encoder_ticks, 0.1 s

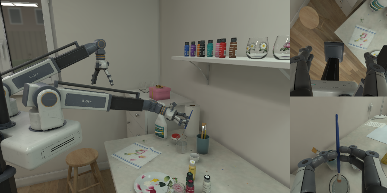R joints 24 75 206 -77 -57 -167, 627 -645 218, 10 -94 -33, -99 -6 -12, 3, tips 0 -11 129, 12 9 130, -12 9 130. L joints -29 112 169 0 -112 119, 528 -95 441, 0 0 -100, 0 -100 0, 126, tips 0 75 145, 12 -74 147, -12 -74 147. Torso joints 694. Camera -465 -911 639, 87 44 -23, 45 -89 -3
2320,2898,206,1174,1398,154,3,0,-11,129,12,9,130,-12,9,130,1718,3324,169,2048,772,3402,126,0,75,145,12,-74,147,-12,-74,147,694

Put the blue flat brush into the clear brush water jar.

2311,2872,215,1159,1394,187,0,0,-10,128,12,7,129,-12,7,129,1718,3324,169,2048,772,3402,126,0,75,145,12,-74,147,-12,-74,147,694
